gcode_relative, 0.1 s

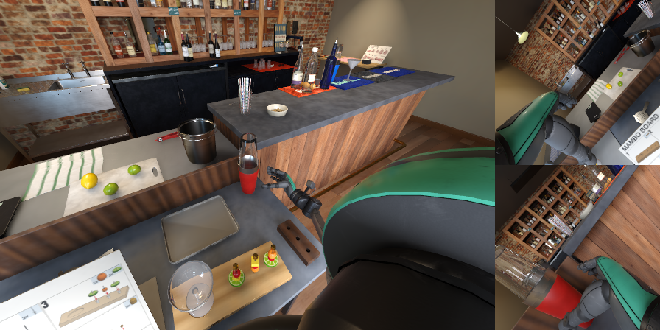R 484 -459 106, 79 61 0, 61 -79 0, 96, tips 15 -12 123, 21 103 125, 4 106 125, -12 105 122, -29 99 105. L 320 422 581, 35 10 -93, -91 28 -31, 96, tips 15 12 123, 21 -106 124, 4 -106 125, -13 -107 122, -28 -104 102. Base. Head -36 39. Camera 69 -50 648, 63 -45 -63, -59 -81 0

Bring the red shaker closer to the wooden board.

T1 G91 G1 X1.8 Y2.4 Z0.6 A-0.7 B0.8 C0.0 S96.0
